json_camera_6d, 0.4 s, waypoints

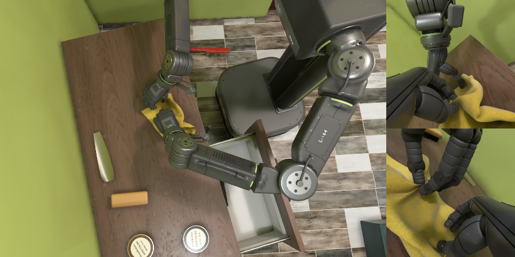R -119 -87 946, -1 22 98, -83 55 -13, 22, tips 13 22 105, 18 57 106, 4 57 105, -10 57 102, -23 59 91. L -78 -29 891, -12 1 99, 43 90 4, 0, tips 13 -38 102, 18 -50 105, 3 -47 104, -10 -44 102, -23 -45 92. Camera 1719, 1 -22 -98
{"right": {"position": [-0.119, -0.087, 0.946], "rotation": [0.563, 0.808, -0.172, -0.826, 0.547, -0.134], "gripper": 0.022, "thumb": [0.013, 0.022, 0.105], "index": [0.018, 0.057, 0.106], "middle": [0.004, 0.057, 0.105], "ring": [-0.010, 0.057, 0.102], "little": [-0.023, 0.059, 0.091]}, "left": {"position": [-0.078, -0.029, 0.891], "rotation": [0.898, -0.427, 0.107, 0.425, 0.904, 0.045], "gripper": 0.000, "thumb": [0.013, -0.038, 0.102], "index": [0.018, -0.050, 0.105], "middle": [0.003, -0.047, 0.104], "ring": [-0.010, -0.044, 0.102], "little": [-0.023, -0.045, 0.092]}}

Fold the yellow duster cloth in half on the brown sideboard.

{"right": {"position": [-0.134, -0.120, 0.957], "rotation": [0.521, 0.836, -0.174, -0.853, 0.508, -0.119], "gripper": 0.025, "thumb": [0.012, 0.020, 0.105], "index": [0.018, 0.057, 0.106], "middle": [0.003, 0.058, 0.106], "ring": [-0.010, 0.057, 0.102], "little": [-0.023, 0.060, 0.092]}, "left": {"position": [-0.091, -0.048, 0.912], "rotation": [0.905, -0.412, 0.105, 0.420, 0.905, -0.069], "gripper": 0.000, "thumb": [0.014, -0.045, 0.099], "index": [0.017, -0.041, 0.102], "middle": [0.003, -0.046, 0.103], "ring": [-0.010, -0.044, 0.102], "little": [-0.023, -0.045, 0.092]}}
